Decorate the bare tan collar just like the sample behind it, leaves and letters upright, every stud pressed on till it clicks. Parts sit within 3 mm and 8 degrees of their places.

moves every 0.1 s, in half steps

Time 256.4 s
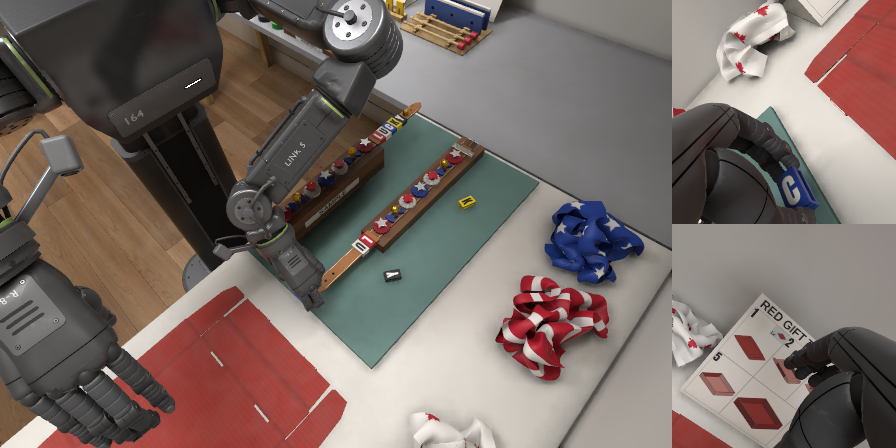C556 R448579272500600500566500425081t513490603i518589604m503589605r489590602l476588586e358546299 L469664322500600500433500574026t513481605i520442605m505442605r492465547l482465543e501581384

L500530504
hold
L501502503
hold
hold
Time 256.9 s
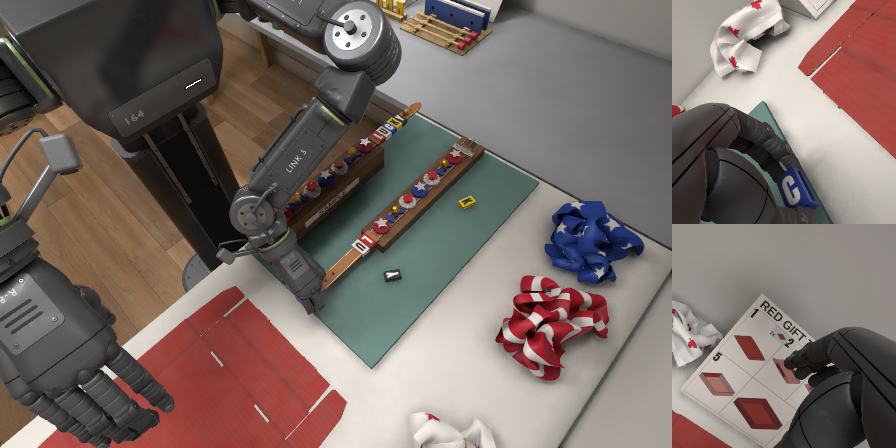C556 R448578272500600500566500425081t513490603i518589604m503589605r489590602l476588586e358547299 L468667322500600500433500574026t513481605i520442605m505442605r492465547l482465543e501584384

hold
hold
hold
L503498504
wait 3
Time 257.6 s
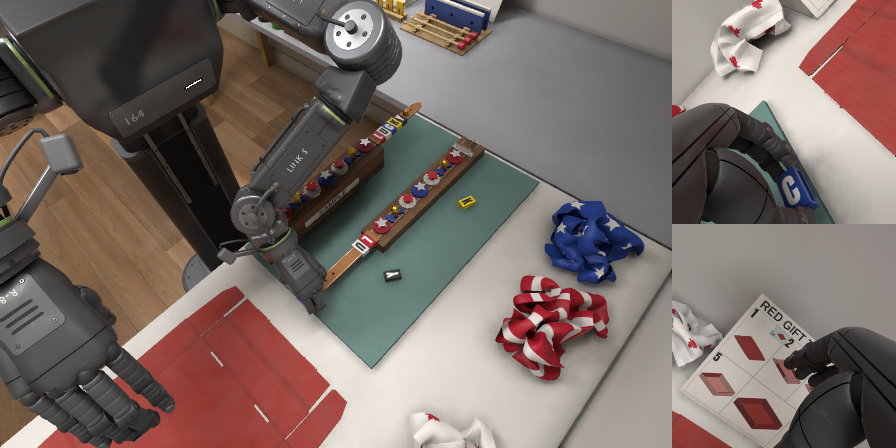C556 R448578272500600500566500425081t513490603i518589604m503589605r489590602l476588586e358547299 L469667323500600500433500574026t513481605i520442605m505442605r492465547l482465543e501584384

L503498506
L507498508
L511498513
L514500516
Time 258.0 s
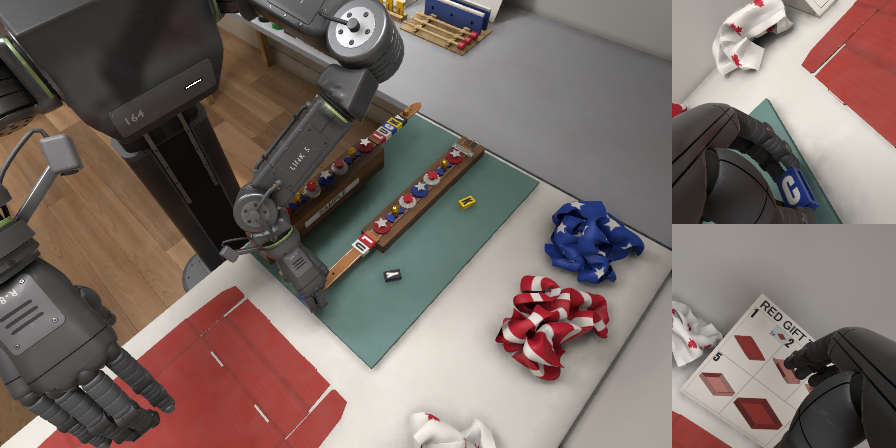C556 R448578272500600500566500425081t513490603i518589604m503589605r489590602l476588586e358547299 L470667324500600500433500574026t513481605i520442605m505442605r492465547l482465543e502584385

L520500522
L524498524
L526498527
L528498528500498500500e518490521
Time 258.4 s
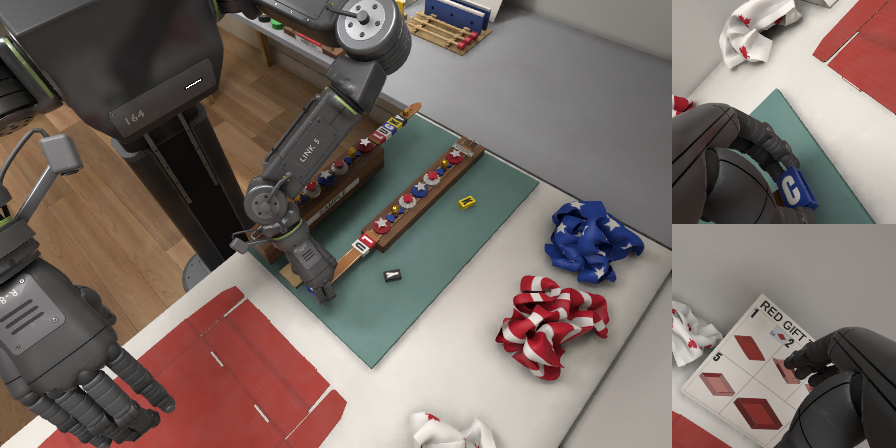C556 R448578272500600500566500425081t513490603i518589604m503589605r489590602l476588586e358547299 L474667327500600500433500574026t513481605i520442605m505442605r492465547l482465543e505583389

L520500522e514492516
hold
hold
hold
hold
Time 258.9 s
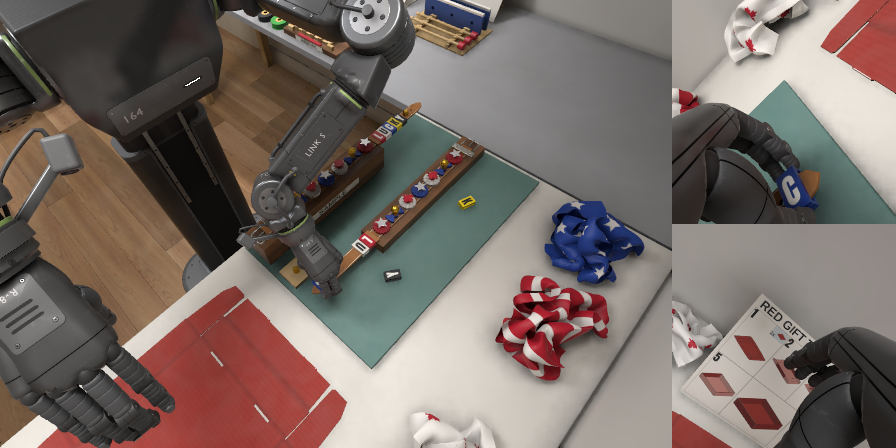C556 R448578272500600500566500425081t513490603i518589604m503589605r489590602l476588586e358546299 L476667329500600500432500573026t513481605i520442605m505442605r492465547l482465543e507582391

hold
L512498515t500490498i500503499m500506498r500499500
L528498528t500491498m500505498
L543498543t500492498i500502499
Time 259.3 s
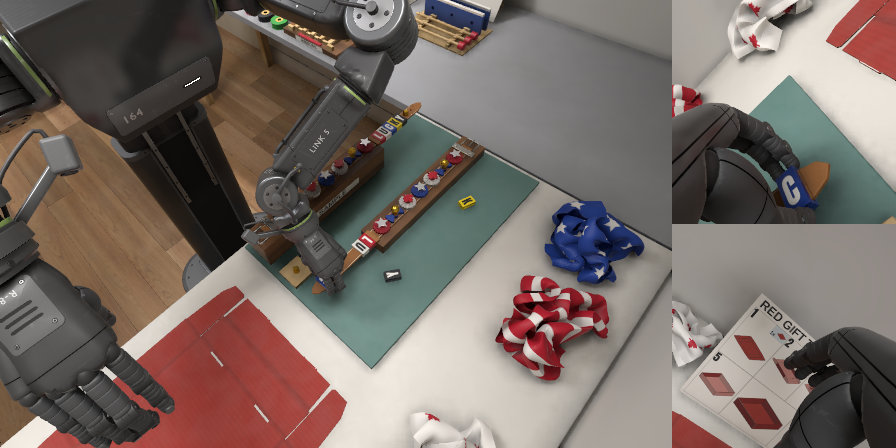C556 R448579272500600500566500425081t513490603i518589604m503589605r489590602l476588586e358546299 L478667332500600500432500573027t513482605i520442605m506442605r492464547l482465543e508582392

L553498550t500493499m500504499l500500501e535488550
L555498554r500500501e535482553
L552498552t500494499i499502500e532486555
L542498545l501500501e527496551
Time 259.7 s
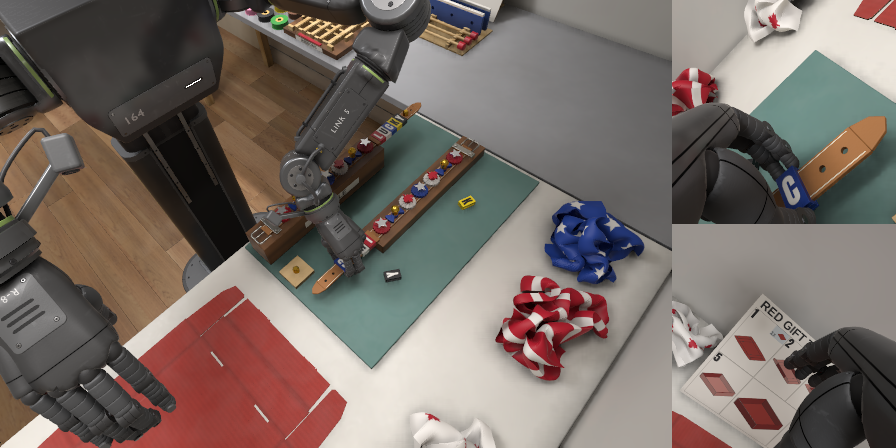C556 R448578273500600500566500425081t513490603i518589604m503589605r489590602l476588586e358546299 L487667341500600500432500573027t512482605i520441605m506442606r492464548l481465543e514580402

L532498533i500501500r500501501e523504546
L524500527l501501501e518512539
L519500519e514512533
L511500513r500500501e508512520
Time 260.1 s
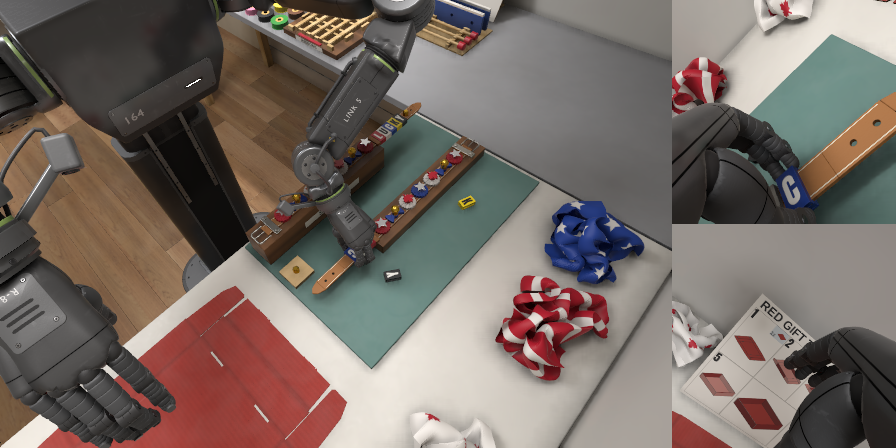C556 R448578273500600500566500425081t513490603i518589604m503589605r489590602l476588586e358546299 L492667345500600500432500573028t513482605i520441605m506442606r492465549l482466544e517581409

Ll500500501
hold
Lt500495499
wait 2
Lt500497500i500501500m500502499
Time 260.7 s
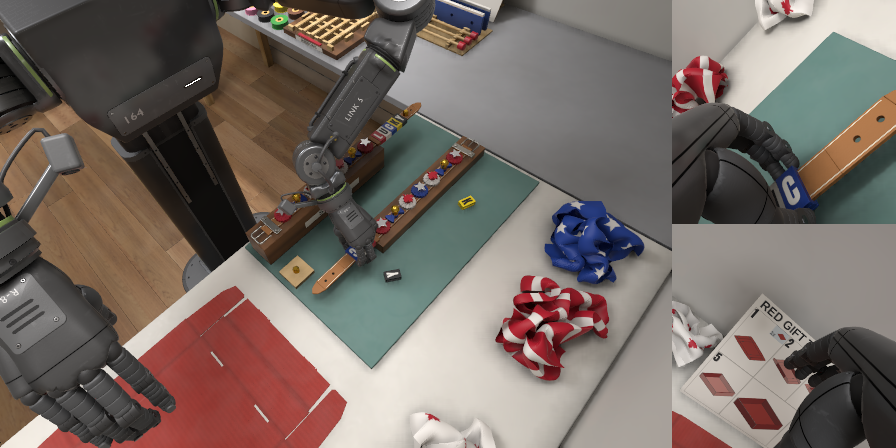C556 R448578272500600500566500425081t513490603i518589604m503589605r489590602l476588586e358546299 L492667345500600500432500573028t512482605i520441605m506442606r492465550l482466545e518582410

Lt500499500i500499500m500499500
Lt500501500
Lt500502500i500498500m500498500
L501498503t500502500i500497500m500498500
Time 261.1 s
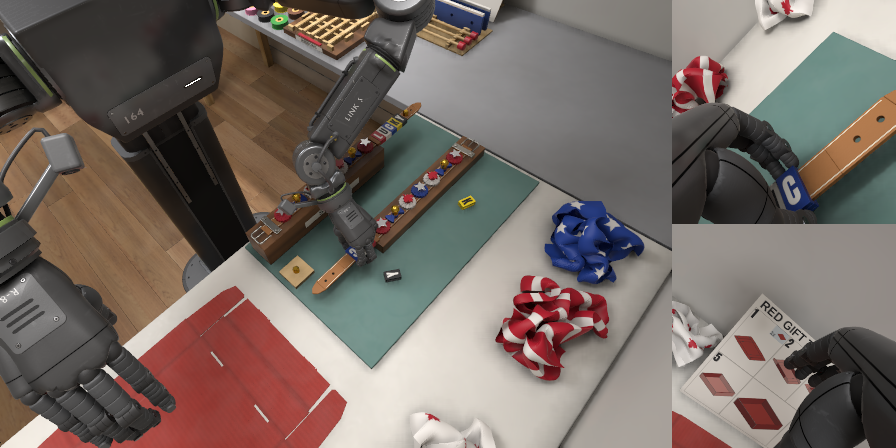C556 R448578272500600500566500425081t513490603i518589604m503589605r489590602l476588586e358546299 L492667345500600500432500573031t512484605i520439605m506440606r492465550l482466545e518582410

Lt500503500i500497500m500497500
Lt500502500m500496500r500500502l500500501
Lt500501500r500502503l500501502
Ll500501503
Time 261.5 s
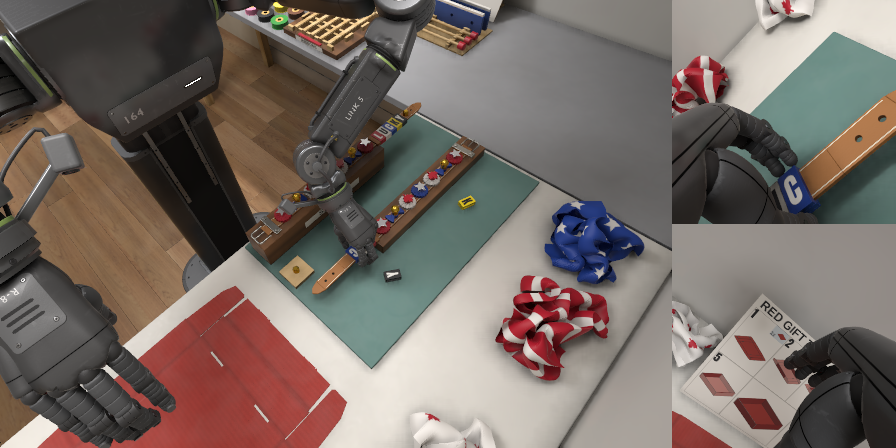C556 R448578273500600500566500425081t513490603i518589604m503589605r489590602l476588586e358546299 L492667345500600500432500573036t512486605i520437605m506436606r492466552l482467547e518582411

Lt500499500r500501503
L501488503l501501502
L504468505500498500500l500500501
L519450512500488500500r500500501l500500502
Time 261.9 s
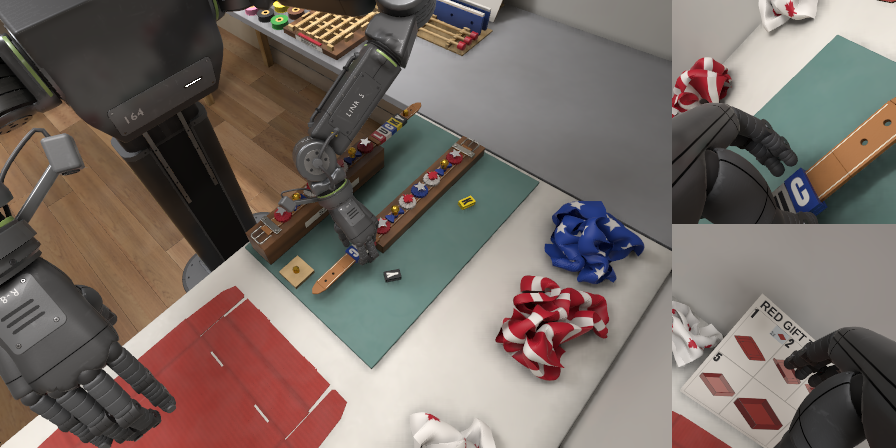C556 R448578272500600500566500425081t513490603i518589604m503589605r489590602l476588586e358546299 L493665345500600500432500573036t512485605i520437605m506436606r492466554l482467549e518581411

L539442521500476500500r500500501
L558448531500464500500e512466541
L572462536500458500500e512474542
L575476538500456500500e508484536
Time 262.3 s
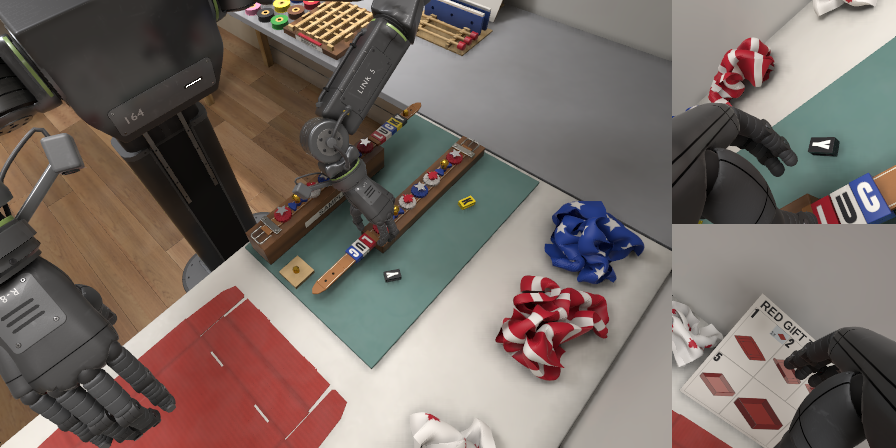C556 R448578273500600500566500425081t513490603i518589604m503589605r489590602l476588586e358546299 L502656350500600500418500558036t512485605i520437605m506436606r492467555l482467550e520575418

L577486538501454498500
L577492538501454498500
L577496538501454498500
L574498539500454500500
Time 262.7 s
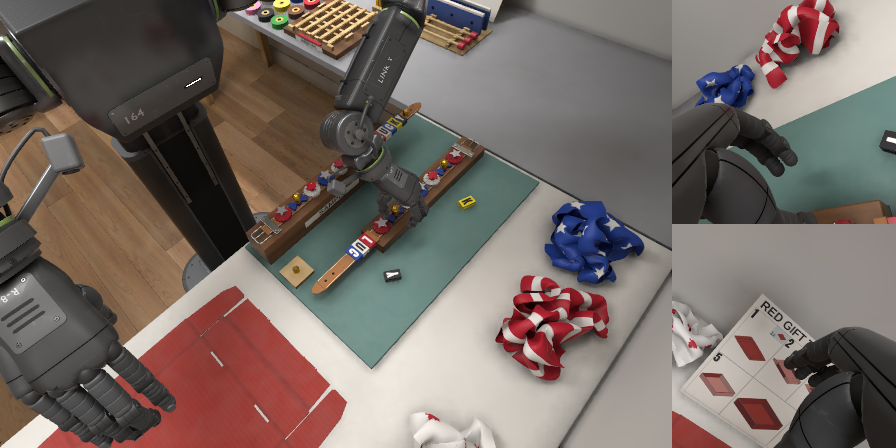C556 R448578273500600500566500425081t513490603i518589604m503589605r489590602l476588586e358546299 L516655357500600500406500534036t512485605i520437605m506436606r492467555l482467550e522575425

L574498539500456500500e504500527
L574498539500456500500e502500522
L575498538501456498500e502500517
L575500538501454498500e502504513
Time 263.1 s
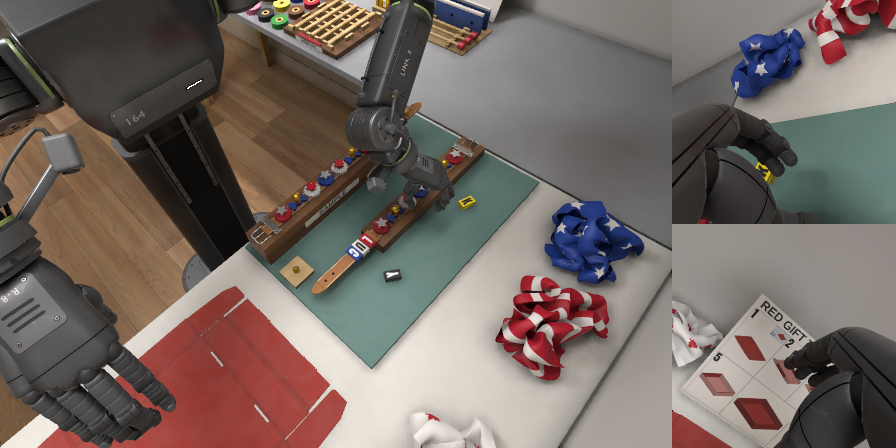C556 R448578273500600500566500425081t513490603i518589604m503589605r489590602l476588586e358547300 L528655363500600500400500508036t512485605i520437605m506436606r492467555l482467550e522575430

L575500538501454498500
L574502539500454500500
L574504539500454500500e500498504
L574510539501456498500e498490495
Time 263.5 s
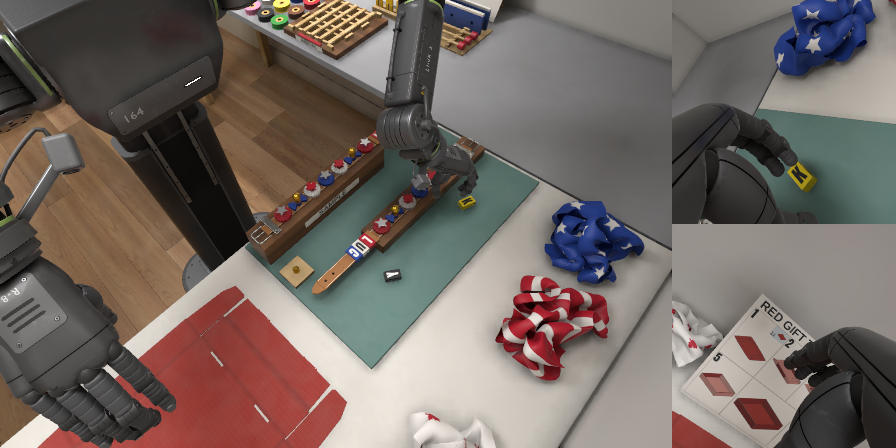C556 R448579273500600500566500425081t513490603i518589604m503589605r489590602l476588586e358546299 L541656370499600500402499481036t512485605i520437605m506436606r492467555l482467550e523576432

L572514536501458498500
L559520529501464498500
L542528522501474498500
L522528514501486498500
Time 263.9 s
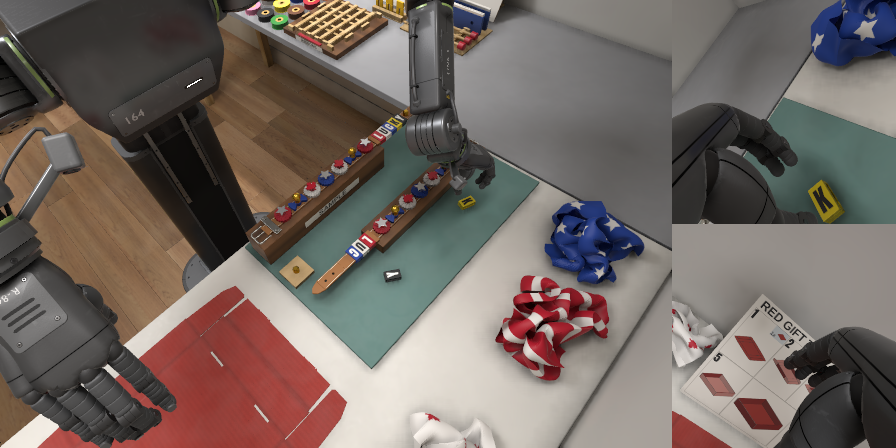C556 R448578273500600500566500425081t513490603i518589604m503589605r489590602l476588586e358546299 L551660375500600500408500462036t512485605i520437605m506436606r492467555l482467550e522576431

L510518507
L501508503500498500500
hold
hold
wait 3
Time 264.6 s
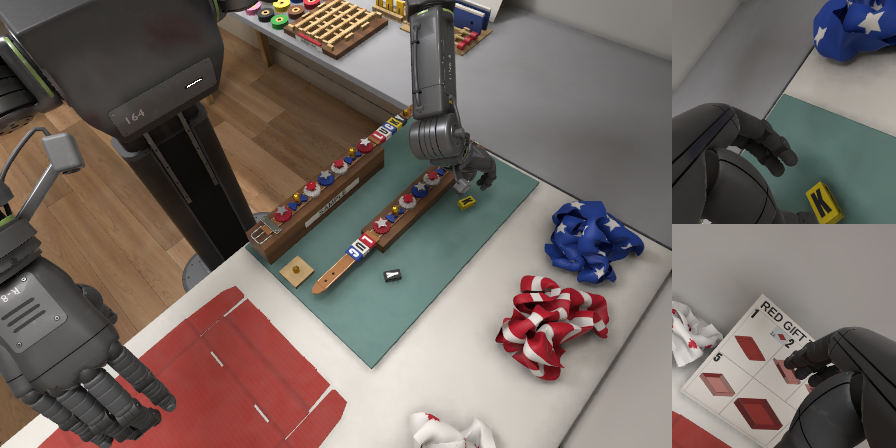C556 R448578273500600500566500425081t513490603i518589604m503589605r489590602l476588586e358546299 L552662375500600500408500460036t512485605i520437605m506436606r492467555l482467550e522578430

L497498501
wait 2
L497516501t500502500i500498500m499499500
L498534504
L498548504
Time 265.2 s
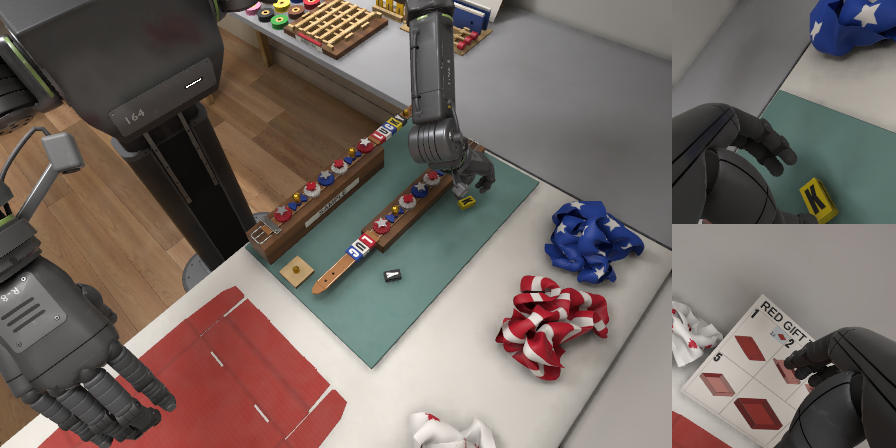C556 R448578273500600500566500425081t513490603i518589604m503589605r489590602l476588586e358546299 L552665375500600501408500460038t512486605i520435605m505435606r492467555l482467550e522579429

L498550504
L498544504e497524480
L498534504e497516485
Le498508487
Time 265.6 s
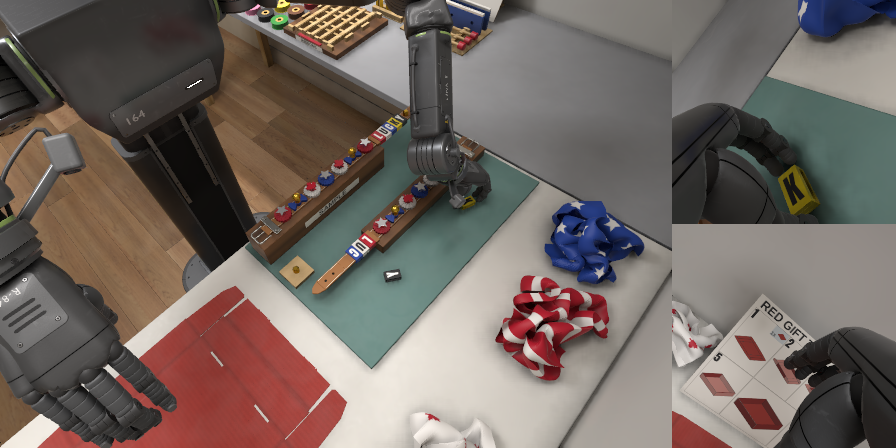C556 R448578273500600500566500425081t513490603i518589604m503589605r489590602l476588586e358547299 L552673375500600501408500460039t512487605i520435605m505435606r492467555l482467550e522583427

hold
L499500502
hold
hold
Lt500494500i500505500m500506500
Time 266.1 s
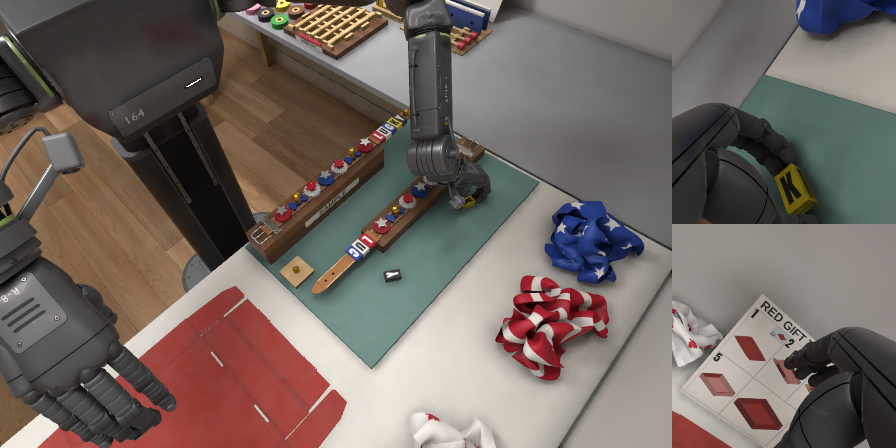C556 R448578273500600500566500425081t513490603i518589604m503589605r489590602l476588586e358546299 L552673375500600500408500460039t512487605i520435605m505435606r492467555l482467550e522584426

hold
Li500505500m500506500
Lt500495500i500505500m500506500
Lt500500499i500505500m500501499
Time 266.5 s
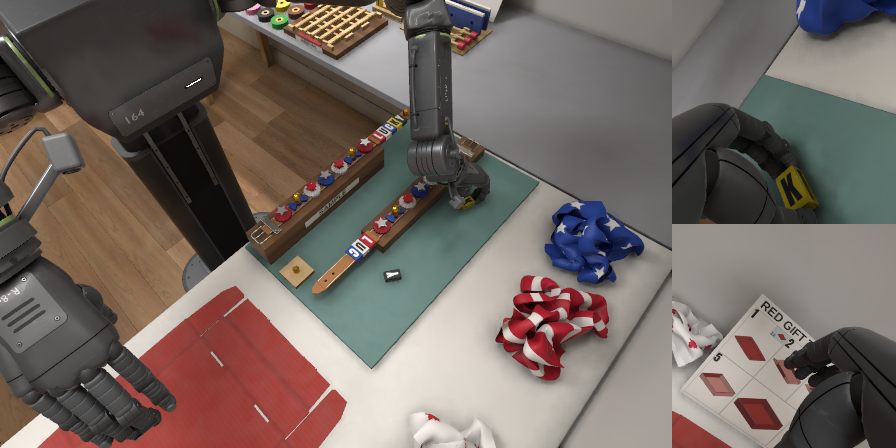C556 R448578273500600500566500425081t513490603i518589604m503589605r489590602l476588586e358546299 L552673375500600500408500460028t512482605i520441605m505441606r492467555l482467550e522584426

Lt500498499i499501500m500502499
Lt501492498i499501499m500503498l500500499
Lt501486498i499503499m500505499r500500498l501500498
Lt501486497i499505498m500506498
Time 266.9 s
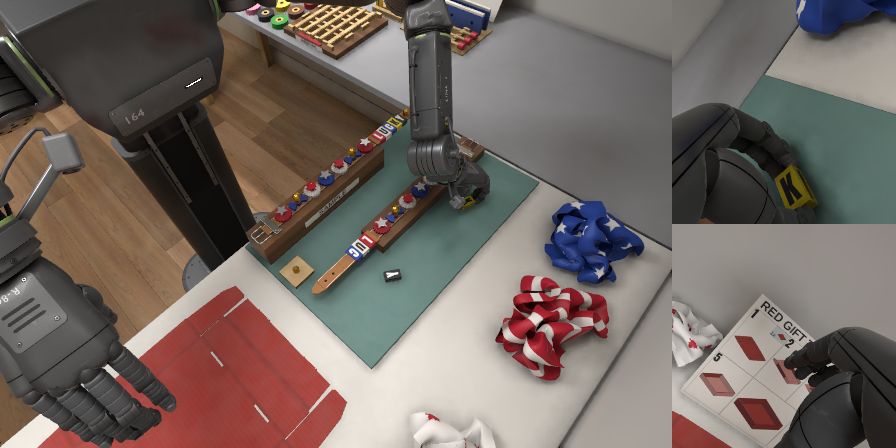C556 R448578273500600500566500425081t513490603i518589604m503589605r489590602l476588586e358546299 L552673375500600500408500460027t513481604i520441605m505441605r492467554l482467549e522584426

Lr500500497l501500498
Li500506499m500507498l501500498
Li500506499r500500498
Lr500500498l500500498
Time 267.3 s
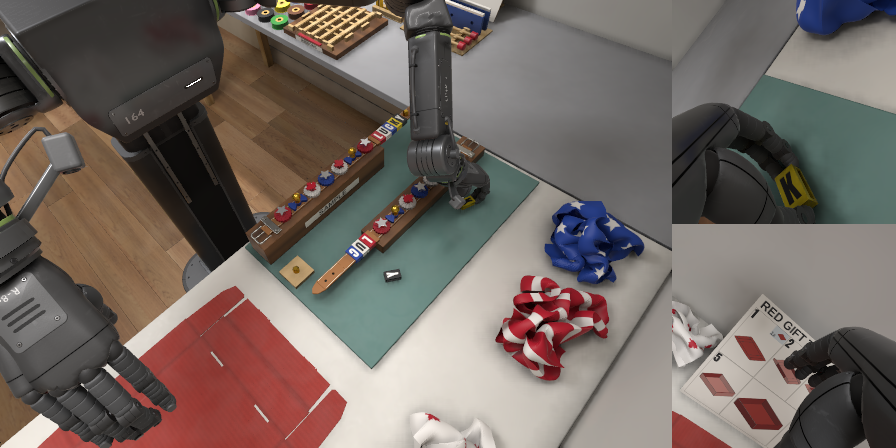C556 R448578273500600500566500425081t513490603i518589604m503589605r489590602l476588586e358546299 L552673375500600500408500460026t513480604i520441605m505441605r492467552l483467547e522584426

hold
L497496501r500500498l500500498
L497476501
L497450501r500500498l500500498
L499416502
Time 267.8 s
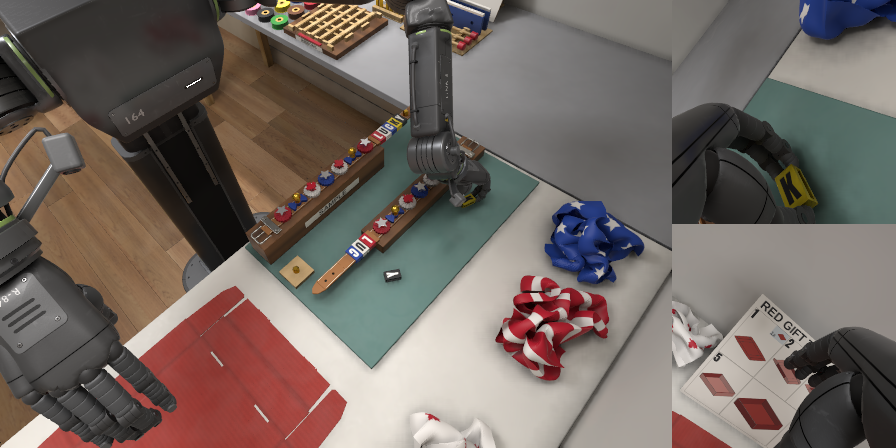C556 R448578273500600500566500425081t513490603i518589604m503589605r489590602l476588586e358546299 L552670375500600500408500460026t513480604i520441605m505441606r492467549l482467545e522582427

L494394499e503448529
L468402483500512500500t500489498r499499499l500499499e500446513
L438426463500526500500e494442486
L411458446500538500500e491456466
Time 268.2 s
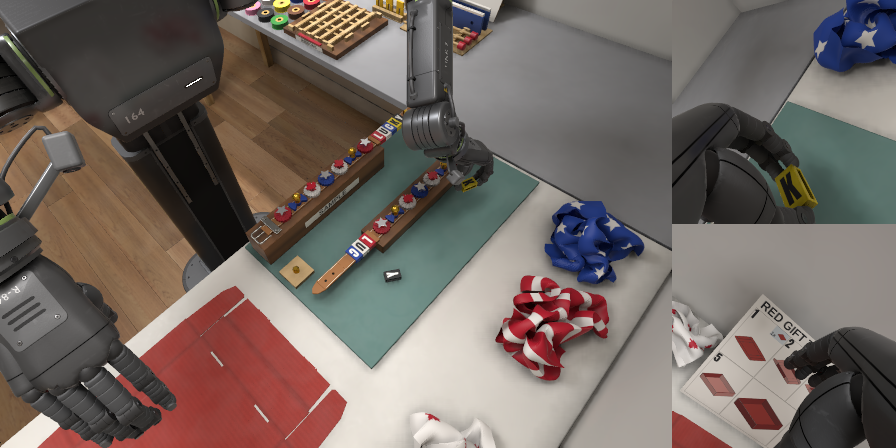C556 R448578273500600500566500425081t513490603i518589604m503589605r489590602l476588586e358546299 L547654373500600500406500466027t512481604i520441605m505441605r492466548l482466543e522573431

L397480439500544500500e489468456
L390494435500546500500t501488497r500499499l500499500
L387498436500546500500
L388500434500546500500
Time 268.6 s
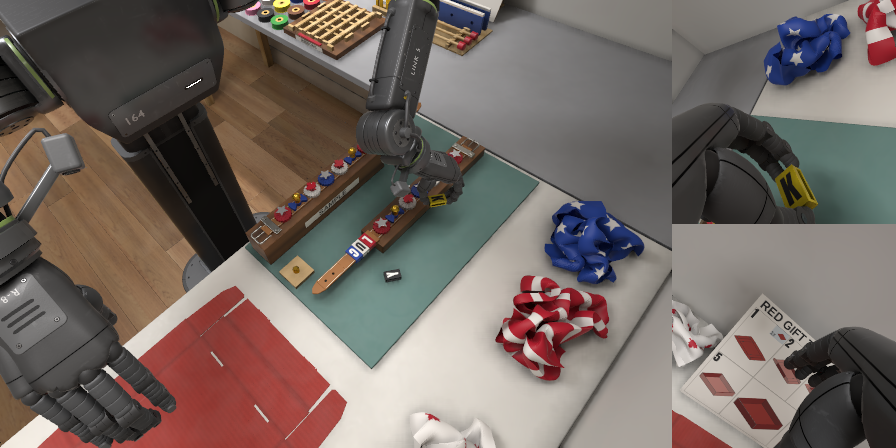C556 R448578272500600500566500425081t513490603i518589604m503589605r489590602l476588586e358547299 L530652361501600500400501491026t512481604i520441605m505442605r492465547l482465543e521569423

L388500434501546503500e478484427
L388500434501548503500e469474418
L388498434499548502500e464478418
L387498436499548502500e463488424
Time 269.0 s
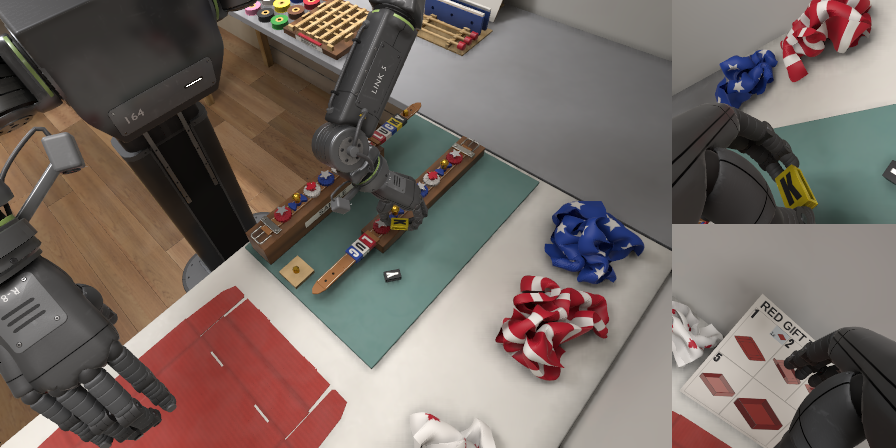C556 R448578273500600500566500425081t513490603i518589604m503589605r489590602l476588586e358546299 L511652350501600500402500519026t512481604i520441605m505442605r492465547l482465543e516566410

L389498437499546502500
L389498437500546500500
L390500435500546500500e460506431
L388500434499548502500e453506430
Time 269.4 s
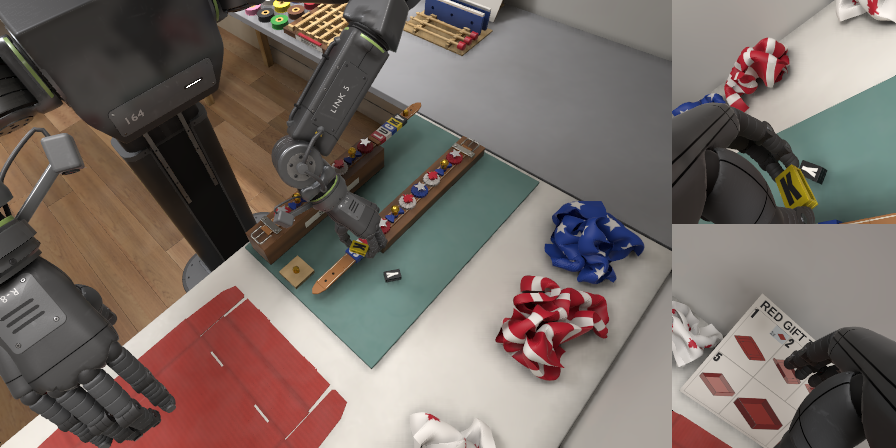C556 R448578273500600500566500425081t513490603i518589604m503589605r489590602l476588586e358546299 L493652338501600501411500545026t512481604i520441605m505442605r492465547l482465543e510566398

L388500434499548502500e453510434
L390504435499548502500e455522440
L396512440499544502500
L425544458497532501500
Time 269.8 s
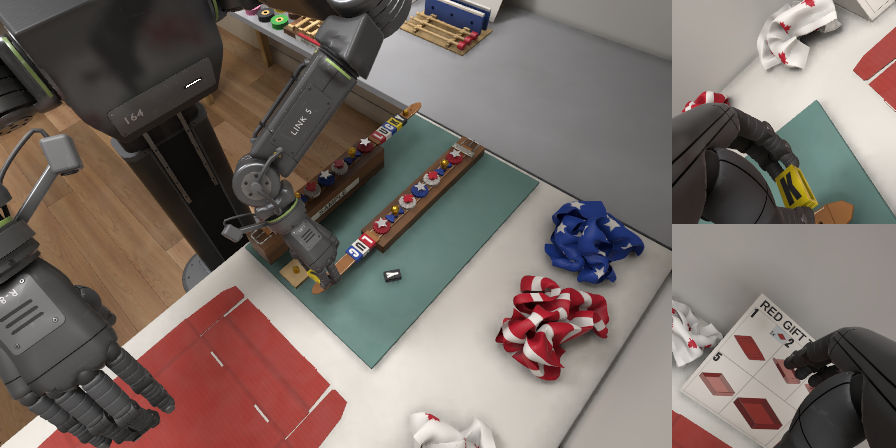C556 R448578272500600500566500425081t513490603i518589604m503589605r489590602l476588586e358546299 L476653327501600501424500565026t512481604i520441605m505442605r492465547l482465543e502568387

L456572477497520501500
L482580491e494582486
L496568500e501572498
L503542504
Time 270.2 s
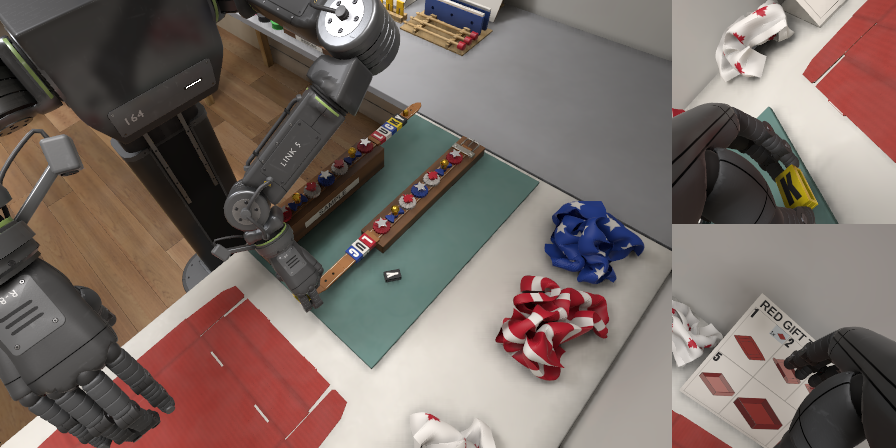C556 R448579272500600500566500425081t513490603i518589604m503589605r489590602l476588586e358547299 L468665322500600500433500574026t512481604i520441605m505442605r492465547l482465543e499580383

hold
hold
hold
hold
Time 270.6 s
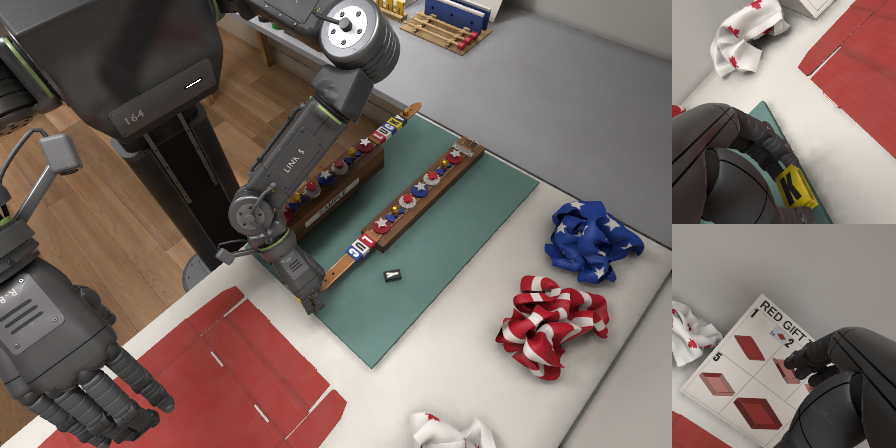C556 R448578272500600500566500425081t513490603i518589604m503589605r489590602l476588586e358547299 L468667323500600500433500574026t512481604i520441605m505442605r492465547l482465543e500582383

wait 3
L501498503
hold
hold
L505500507500498500500
L511500510500496500500
L513500514
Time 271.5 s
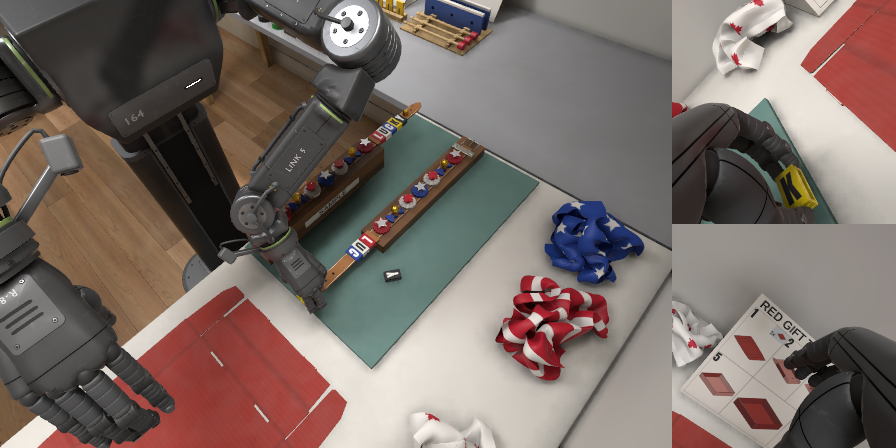C556 R448578272500600500566500425081t513490603i518589604m503589605r489590602l476588586e358547299 L469668323500600500432500573026t512481604i520441605m505442605r492465547l482465543e500582383

L516498517
L520498522
L525498525
L526498527
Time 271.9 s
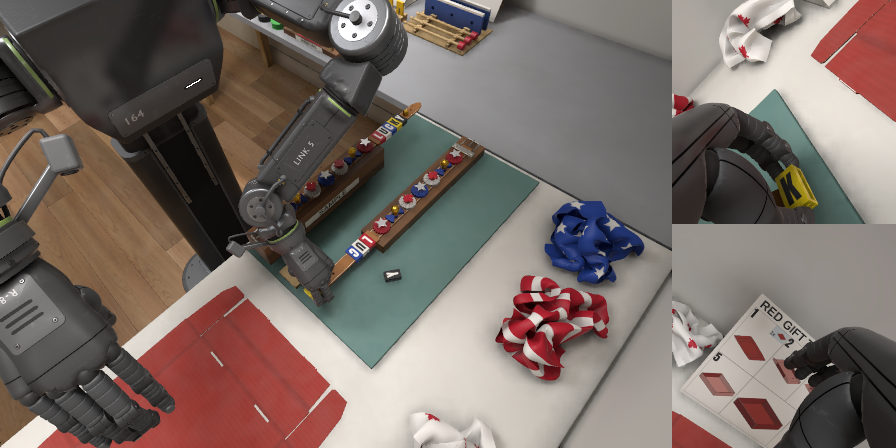C556 R448578272500600500566500425081t513490603i518589604m503589605r489590602l476588586e358547299 L473667327500600500431500573026t512481604i520441605m505442605r492465547l482465543e503582386

L526498527
L518498521
hold
L503500506
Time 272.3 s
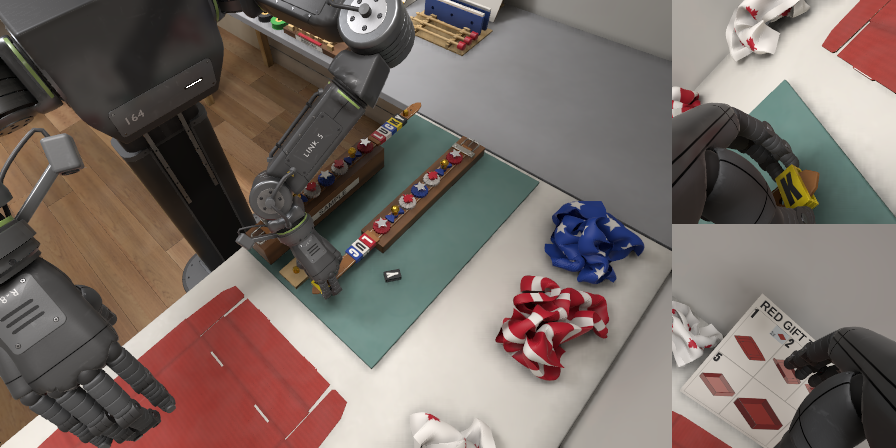C556 R448578272500600500566500425081t513490603i518589604m503589605r489590602l476588586e358547299 L476667329500600500431500573026t512481604i520441605m505442606r492465547l482465543e506581390

hold
hold
L516498517t502490498i500504499m500506498r500499500e510494512
L531498532t501491498m500505498e523486526
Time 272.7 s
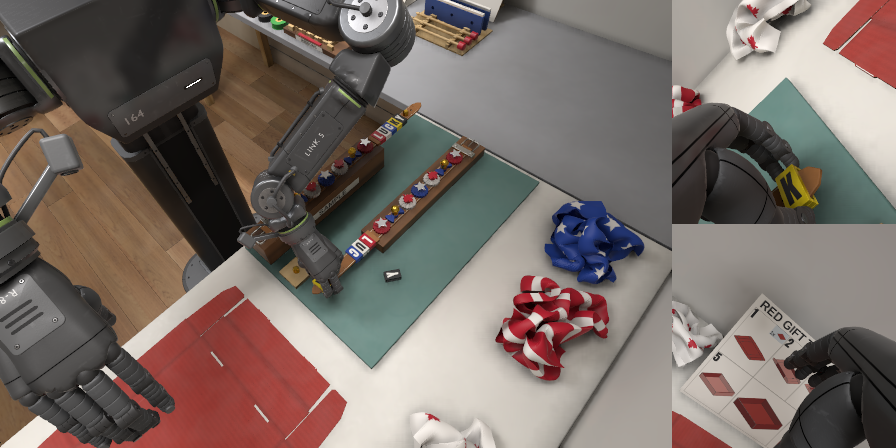C556 R448578272500600500566500425081t513490603i518589604m503589605r489590602l476588586e358546299 L477667331500600500431500573027t513481604i520441605m505441605r492465547l482465543e506581390

L547498548t501492499i500503500e535486546
L553498553t500493499m499504499e537488554
L549498549t500494499r500500501
L540498539i499503499l500500501e529502547
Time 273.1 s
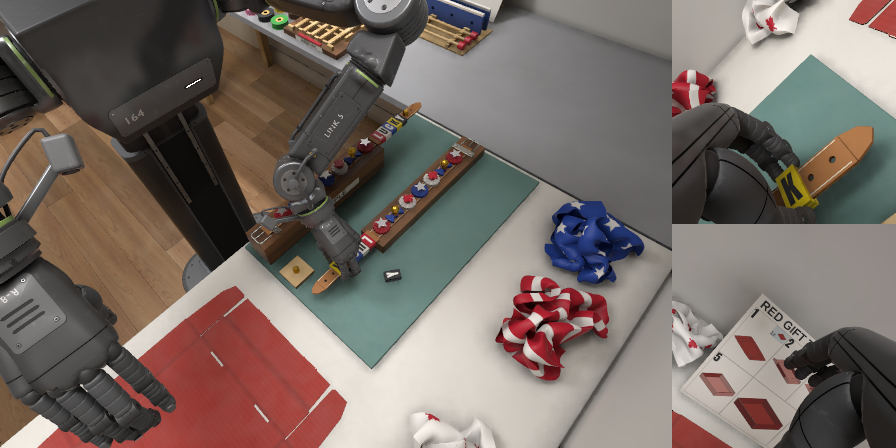C556 R448578273500600500566500425081t513490603i518589604m503589605r489590602l476588586e358546299 L485667339500600500431500573027t513481605i521441606m505441606r492464548l482465543e512579398

L530500529e523512542
L522500523m500503499r500500501e518516534
L512500515t500494499i500502500l501501501
hold
